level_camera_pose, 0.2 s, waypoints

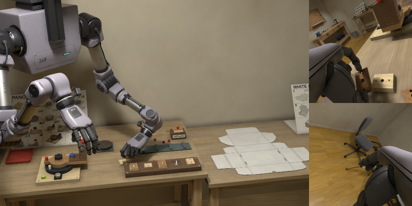R -254 637 1182, 0 100 0, 76 0 -65, 96, tips 15 -12 123, 26 105 124, 5 106 125, -16 106 122, -40 102 103. L -150 998 1691, -29 95 -10, 61 26 75, 26, tips 15 -18 109, 23 -75 110, 5 -44 66, -11 -40 58, -27 -38 54. Base. Camera 1879, -1 38 92, 100 2 0
R436659545500600500576500435096t500500500i500500500m500500500r500500500l500500500 L463749673471595490561526575026t500500500i500500500m500500500r500500500l500500500 B500500500

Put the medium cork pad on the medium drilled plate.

L478746672480597487542520589011t501494499i500505499m500499498l500499499
